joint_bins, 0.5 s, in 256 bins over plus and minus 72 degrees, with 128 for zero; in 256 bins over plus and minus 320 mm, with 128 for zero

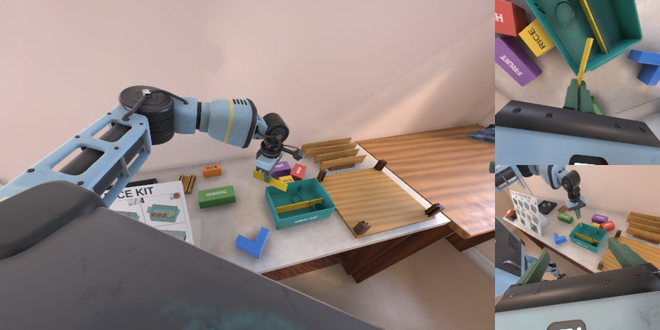R joints 47 72 -11 111 -54 76 -40, 391 -295 1245, 23 83 -50, 97 -26 1, 110. L joints 104 21 -110 81 -81 74 -43, 509 110 991, 0 0 -100, -98 18 0, 3. Torso joints 515. Base. Camera 93 30 1445, 68 26 -68, 36 -93 0

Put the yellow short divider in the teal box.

128 128 128 128 128 128 128 255 119 88 136 81 129 137 54 10 128 128 128 128
